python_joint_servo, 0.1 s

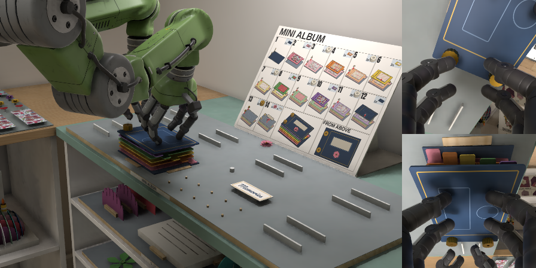R joints -28 -22 53 73 161 115 -6, 400 62 884, 1 37 -93, -100 2 0, 37, tips 18 -26 146, 18 26 147, -18 26 147, -18 -26 147. L joints -5 -44 86 58 41 -123 69, 408 177 898, 1 2 -100, -93 -37 -1, 31, tips 19 24 146, 18 -23 146, -18 -23 146, -18 23 146. Torso joints 772. Base. Camera -225 -936 1277, 55 77 -32, 81 -58 1
right.servo_j([-0.484, -0.385, 0.926, 1.282, 2.808, 2.000, -0.109])
right.gripper.move(0.037)
right.move_thumb(0.018, -0.026, 0.146)
right.move_index(0.018, 0.026, 0.147)
right.move_middle(-0.018, 0.026, 0.147)
right.move_ring(-0.018, -0.026, 0.147)
left.servo_j([-0.080, -0.775, 1.494, 1.016, 0.723, -2.149, 1.205])
left.gripper.move(0.031)
left.move_thumb(0.019, 0.024, 0.146)
left.move_index(0.018, -0.023, 0.146)
left.move_middle(-0.018, -0.023, 0.146)
left.move_ring(-0.018, 0.023, 0.146)
torso.move(0.772)
base.move(0.000, 0.000, 0.000)

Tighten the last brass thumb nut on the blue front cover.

right.servo_j([-0.485, -0.386, 0.918, 1.284, 2.815, 1.986, -0.101])
right.gripper.move(0.039)
right.move_index(0.018, 0.028, 0.148)
left.servo_j([-0.077, -0.809, 1.499, 1.042, 0.753, -2.172, 1.541])
left.move_thumb(0.018, 0.024, 0.147)
left.move_middle(-0.018, -0.023, 0.147)
left.move_ring(-0.018, 0.023, 0.147)
